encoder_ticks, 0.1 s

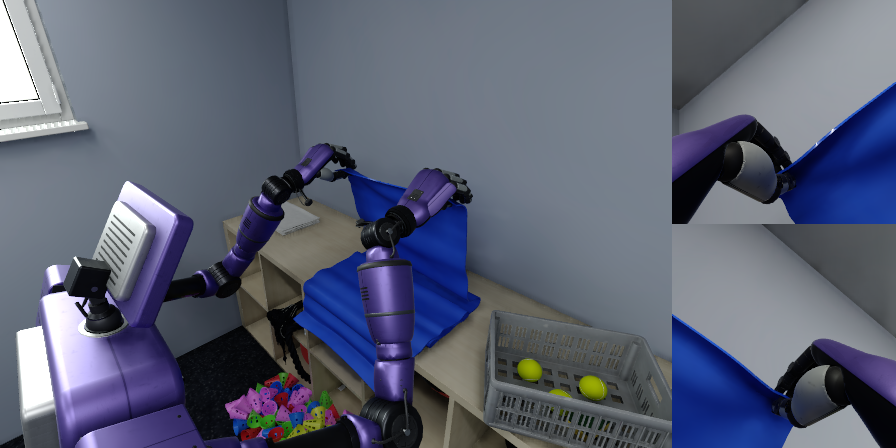R joints 83 15 -31 94 -4 -61 37, 1085 -212 1287, 90 0 -44, 44 0 90, 0, tips 27 67 218, 37 95 219, 7 93 218, -22 90 213, -49 93 191. L joints 78 14 -21 96 -2 -57 26, 1086 277 1277, 90 0 -43, -43 0 -90, 0, tips 28 -70 217, 37 -97 218, 8 -94 217, -22 -93 212, -48 -96 191. Torso joints 229. Camera 105 -878 1757, 55 71 -43, 77 -63 -4
2997,2223,1691,3115,1998,1358,2465,0,27,67,218,37,95,219,7,93,218,-22,90,213,-49,93,191,2932,2207,1813,3138,2022,1398,2344,0,28,-70,217,37,-97,218,8,-94,217,-22,-93,212,-48,-96,191,229

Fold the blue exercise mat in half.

2951,2243,1688,3188,1973,1344,2482,0,29,97,207,36,80,214,8,88,215,-22,90,213,-49,93,191,2881,2217,1816,3207,2000,1392,2355,0,29,-95,207,36,-83,214,8,-90,216,-22,-93,212,-48,-96,191,230
